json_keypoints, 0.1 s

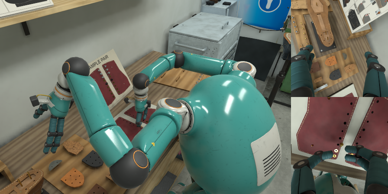R 305 198 885, 0 0 -100, 62 -78 0, 26, tips 0 -23 129, 12 20 131, -12 20 131. L 244 625 1129, 20 54 -82, 98 -7 19, 126, tips 0 75 145, 12 -74 147, -12 -74 147. Base. Camera -338 676 1611, 64 -50 -58, -62 -79 0
{"right": {"points": [305.4, 198.0, 1004.8, 291.1, 216.2, 884.8, 319.6, 180.4, 884.7], "thumb": [0.0, -23.1, 129.4], "index": [11.5, 20.0, 130.6], "middle": [-11.5, 19.7, 130.5]}, "left": {"points": [220.3, 560.8, 1227.7, 315.3, 620.4, 1143.1, 172.2, 630.5, 1115.5], "thumb": [0.0, 75.1, 145.4], "index": [11.5, -74.1, 146.5], "middle": [-11.5, -74.1, 146.5]}, "base": [0.0, 0.0, 0.000]}

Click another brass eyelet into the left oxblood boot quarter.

{"right": {"points": [303.5, 193.4, 1004.7, 285.0, 206.3, 884.8, 321.8, 181.1, 884.7], "thumb": [0.0, -24.1, 129.4], "index": [11.5, 19.0, 130.6], "middle": [-11.5, 18.7, 130.5]}, "base": [0.0, 0.1, 0.000]}
